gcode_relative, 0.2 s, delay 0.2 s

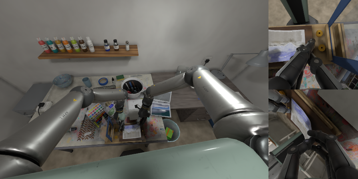R 376 -92 78, -48 35 -80, 44 -69 -57, 0, tips 0 -3 143, 23 -6 142, 0 9 147, -23 -5 142. L 376 73 59, -55 13 -82, 24 97 -1, 0, tips 0 -22 143, 23 -3 154, 0 -32 158, -23 -9 155. Base. Head -9 52. Camera 128 -13 853, 61 -9 -78, -15 -99 0

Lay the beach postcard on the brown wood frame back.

T1 G91 G1 X0.2 Y0.8 Z0.1
T2 G91 G1 X-4.3 Y-4.2 Z3.8
T2 M100 (ring) 0.0 1.0 -0.5
